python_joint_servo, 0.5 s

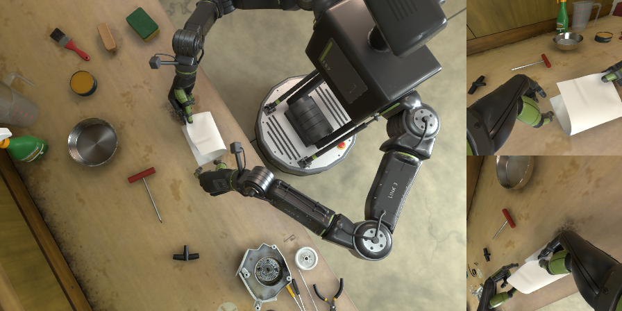R joints 44 43 -26 111 -110 80 -56, 522 -139 67, 21 93 -30, 50 -37 -79, 0, tips 12 41 124, 20 50 125, 7 45 63, -10 43 55, -22 42 51. L joints 96 36 -99 101 69 -43 79, 543 10 37, -6 -49 -87, -99 14 0, 22, tips 15 -21 124, 16 -72 125, 6 -44 74, -10 -40 66, -21 -39 60. Torso joints 344. Camera 534 141 1072, -7 -11 -99, -85 53 0
right.servo_j([0.766, 0.751, -0.457, 1.935, -1.922, 1.403, -0.982])
right.gripper.move(0.000)
right.move_thumb(0.012, 0.041, 0.124)
right.move_index(0.020, 0.050, 0.125)
right.move_middle(0.007, 0.045, 0.063)
right.move_ring(-0.010, 0.043, 0.055)
right.move_little(-0.022, 0.042, 0.051)
left.servo_j([1.678, 0.620, -1.719, 1.760, 1.200, -0.758, 1.377])
left.gripper.move(0.022)
left.move_thumb(0.015, -0.021, 0.124)
left.move_index(0.016, -0.072, 0.125)
left.move_middle(0.006, -0.044, 0.074)
left.move_ring(-0.010, -0.040, 0.066)
left.move_little(-0.021, -0.039, 0.060)
torso.move(0.344)

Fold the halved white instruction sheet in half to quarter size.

right.servo_j([0.765, 0.752, -0.456, 1.936, -1.922, 1.403, -0.982])
right.move_thumb(0.017, 0.054, 0.119)
right.move_index(0.019, 0.037, 0.120)
right.move_ring(-0.010, 0.044, 0.055)
right.move_little(-0.021, 0.041, 0.052)
left.servo_j([1.666, 0.614, -1.715, 1.816, 1.110, -0.790, 1.491])
left.gripper.move(0.023)
left.move_thumb(0.015, -0.019, 0.124)
left.move_index(0.016, -0.075, 0.125)
left.move_middle(0.006, -0.044, 0.075)
left.move_little(-0.022, -0.039, 0.059)
